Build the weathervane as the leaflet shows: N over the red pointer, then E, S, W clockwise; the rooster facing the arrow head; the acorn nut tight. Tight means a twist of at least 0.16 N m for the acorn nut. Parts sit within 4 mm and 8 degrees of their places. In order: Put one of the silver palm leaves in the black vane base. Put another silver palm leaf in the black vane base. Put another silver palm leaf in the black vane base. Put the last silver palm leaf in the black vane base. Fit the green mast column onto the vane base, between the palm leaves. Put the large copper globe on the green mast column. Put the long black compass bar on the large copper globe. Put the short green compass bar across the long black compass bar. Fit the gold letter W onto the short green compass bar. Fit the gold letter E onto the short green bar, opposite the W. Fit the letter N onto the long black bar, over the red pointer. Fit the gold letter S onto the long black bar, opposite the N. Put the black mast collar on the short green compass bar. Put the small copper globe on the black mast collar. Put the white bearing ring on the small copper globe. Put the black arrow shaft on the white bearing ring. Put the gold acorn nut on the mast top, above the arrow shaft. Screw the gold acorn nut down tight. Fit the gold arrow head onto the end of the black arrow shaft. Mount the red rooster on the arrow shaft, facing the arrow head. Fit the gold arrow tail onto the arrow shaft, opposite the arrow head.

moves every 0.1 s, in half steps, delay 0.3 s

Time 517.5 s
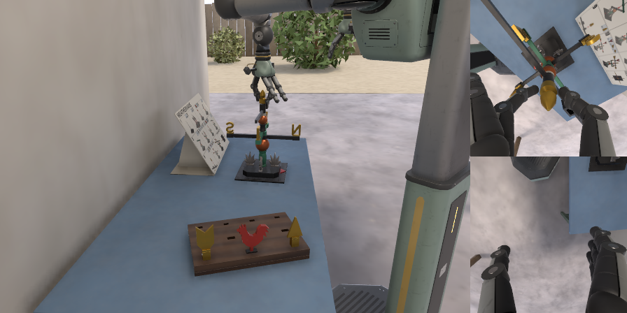C521 R621540649500600500401500516126t500425645i523574647m500574647r477574647e690454629 L524574591500600501430500571032t500526645i523397629m500476647r477400631e496489525

L501498498501456498500
hold
L499498496500496500500
hold
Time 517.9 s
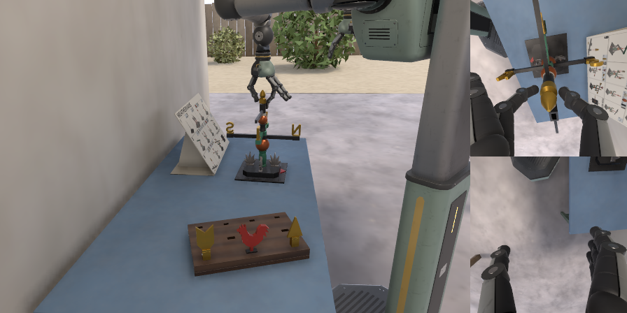C521 R621540649500600500401500516126t500425645i523574647m500574647r477574647e690454629 L524574591501600501407500537032t500526645i523397629m500476647r477400631e496489525

hold
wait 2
Lt500497500m500502500r500498498
Lt500494500m500505500
Lm500505500
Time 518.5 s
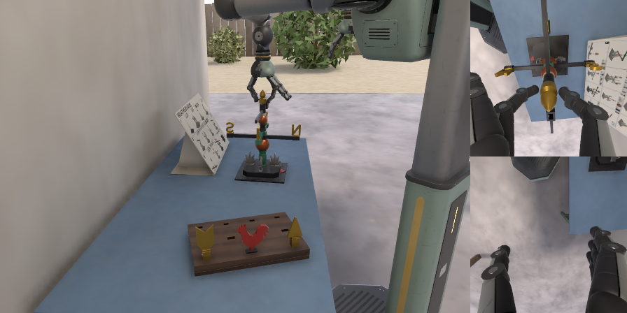C521 R621540649500600500401500516126t500425645i523574647m500574647r477574647e690454629 L524574590501600501406500535032t500526645i523397629m500476647r477400631e496489525

Lt500495500m500505500
Lt500499500m500502500
Lt500496499m500505498
Lt500493497i500503503m500510496r500500499
Lt500491497i500507506m500514495r500504503
Lt500491497i500508506r500506505
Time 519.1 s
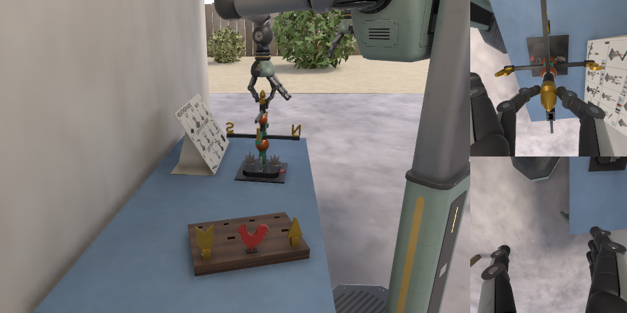C521 R621540649500600500401500516126t500425645i523574647m500574647r477574647e690454629 L524574590501600501406500535024t500522645i523397629m500480647r477400632e496489525

Lt500491497i500507506r500505504
Li500506505r500503502
Li500507504r500503502
hold
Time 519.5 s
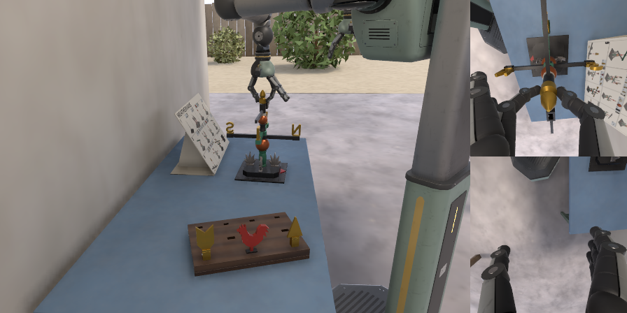C521 R621540649500600500401500516126t500425645i523574647m500574647r477574647e690454629 L524574590501600501406500535022t500521645i523405636m500481646r477408638e496489525

Li500502501r500503502
hold
hold
hold
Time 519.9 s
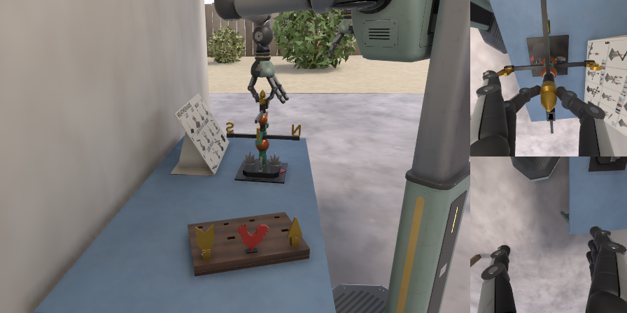C521 R621540649500600500401500516126t500425645i523574647m500574647r477574647e690454629 L524574590501600501406500535022t500521645i523415643m500481646r477411640e496489525

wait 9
L499498496500508500500
L499498496502536501500
L499498497502564501500
L499498496500576500500
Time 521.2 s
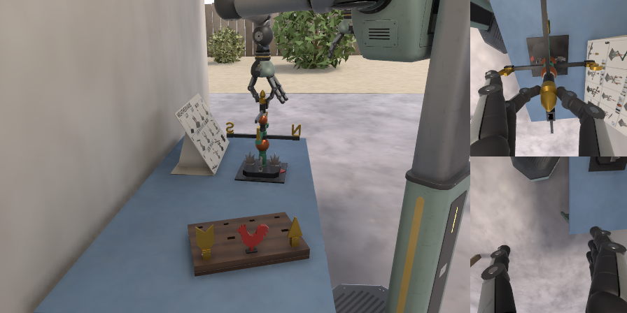C521 R621540649500600500401500516126t500425645i523574647m500574647r477574647e690454629 L524574590501600501407500537022t500521645i523416643m500481646r477413641e496489525

L499498496500580500500
L499498497499578502500
L499498496501578503500
L501498496502578501500
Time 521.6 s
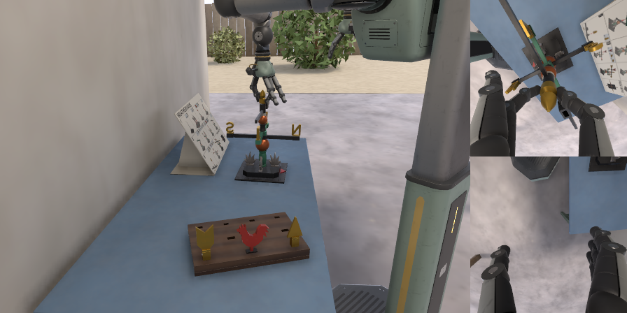C521 R621540649500600500401500516126t500425645i523574647m500574647r477574647e690454629 L524574590501600501439500580022t500521645i523416643m500481646r477413641e496487525

L499498496500578500500
L499498497500578500500
L501498498500578500500
L501498496502578501500
